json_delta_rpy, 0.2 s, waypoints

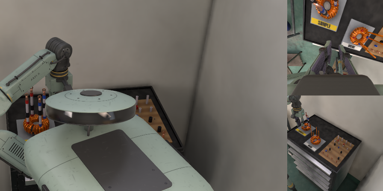R 513 -78 184, 0 0 -100, 0 -100 0, 22. Base. Camera -789 554 1244, 65 -51 -56, -56 -82 10

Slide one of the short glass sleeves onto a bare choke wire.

{"arm": {"position": {"x": -0.5, "y": -0.1, "z": 0.2}, "rotation": {"roll": 0.1, "pitch": 0.0, "yaw": 0.0}}, "base": {"forward": -16.1, "left": -22.7, "turn_left": 1.9}}
